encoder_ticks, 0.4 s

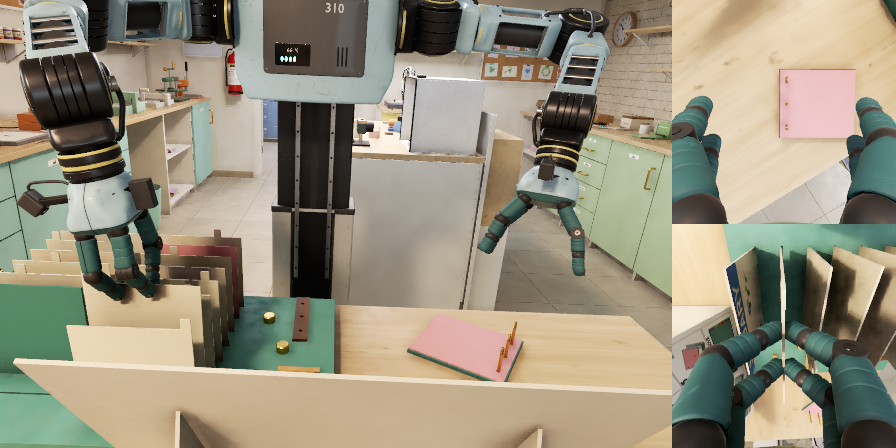R joints 86 29 -106 60 -73 70 27, 581 -183 186, -4 17 -98, -100 0 4, 0, tips 19 -6 130, 19 5 131, -19 5 130, -19 -6 130. L joints 71 91 -98 118 -101 42 -94, 426 348 180, 36 -23 -91, -54 -84 0, 112, tips 18 66 131, 19 -66 131, -19 -66 131, -19 66 131. Torso joints 848. Base. Camera 1062 40 441, -94 2 -33, 0 100 4
3030,2377,837,2729,1215,2843,2360,0,19,-6,130,19,5,131,-19,5,130,-19,-6,130,2861,3086,938,3394,901,2525,974,112,18,66,131,19,-66,131,-19,-66,131,-19,66,131,848,0,0,2048

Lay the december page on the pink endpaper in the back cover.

3147,2403,875,2769,1243,2970,2389,0,19,14,117,19,-26,108,-19,-26,108,-19,25,108,2861,3086,938,3394,902,2525,973,112,18,66,132,19,-66,131,-19,-66,131,-19,66,131,848,0,0,2048
